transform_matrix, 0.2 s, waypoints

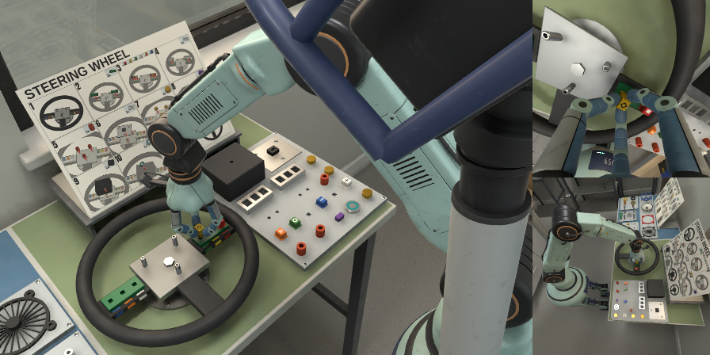R 482 115 82, 0 0 -100, -9 -100 0, 15, tips 0 -10 146, 16 8 146, -15 8 147. Base. Camera -84 494 823, 51 -53 -68, -75 -66 -5
matrix: 0.996 -0.089 0.000 0.482 -0.089 -0.996 -0.001 0.115 0.000 0.001 -1.000 0.082; gripper: 0.015; thumb: 0.000 -0.010 0.146; index: 0.016 0.008 0.146; middle: -0.015 0.008 0.147
base: 0.000 0.000 0.000

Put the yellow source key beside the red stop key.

matrix: 0.996 -0.089 -0.001 0.482 -0.089 -0.996 -0.002 0.100 -0.001 0.002 -1.000 0.084; gripper: 0.000; thumb: 0.000 -0.006 0.144; index: 0.006 0.005 0.142; middle: -0.006 0.004 0.142
